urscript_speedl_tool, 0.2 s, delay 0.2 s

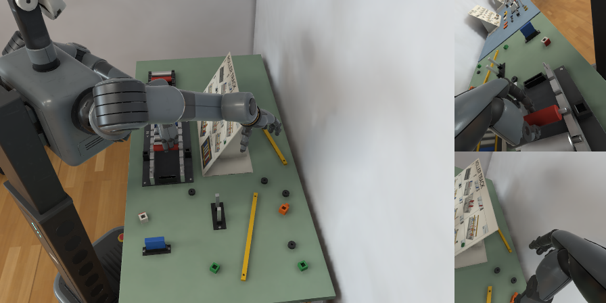R 95 839 858, 0 100 0, 67 0 74, 96, tips 17 -13 122, 29 106 123, 6 107 125, -18 107 121. L -218 1082 1057, -1 99 14, -37 -13 92, 9, tips 16 -28 123, 25 -63 124, 6 -45 64, -14 -43 57. Base. Camera 1932, 1 72 69, 100 -1 0

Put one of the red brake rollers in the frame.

speedl(in_tool([0.000, 0.000, 0.000, 0.00, 0.00, 0.00]), a=5) # right
rq_move(0) # right
set_thumb([0.000, 0.000, 0.000]) # right
set_index([0.000, 0.000, 0.000]) # right
set_middle([0.000, 0.000, 0.000]) # right
set_ring([0.000, 0.000, 0.000]) # right
speedl(in_tool([0.004, -0.004, 0.038, 0.00, 0.00, 0.00]), a=5) # left
rq_move(255) # left
set_thumb([0.000, 0.000, 0.000]) # left
set_index([0.000, 0.000, 0.000]) # left
set_middle([0.000, 0.000, 0.000]) # left
set_ring([0.000, 0.000, 0.000]) # left
set_base([0.000, 0.000, 0.00])
